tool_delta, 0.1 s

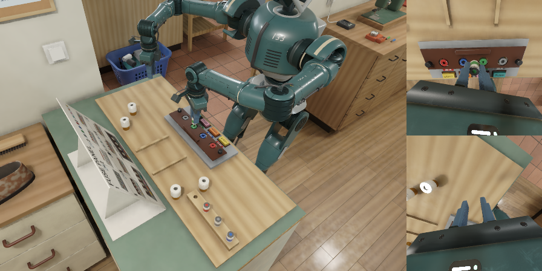R -193 732 1064, 0 100 0, 23 0 97, 28. L 6 750 804, 0 100 0, -37 0 93, 21. Base. Camera 873, 4 73 69, 100 -5 0

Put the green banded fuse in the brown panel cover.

R500500500500500500500 L490528519500500500487 B500500500
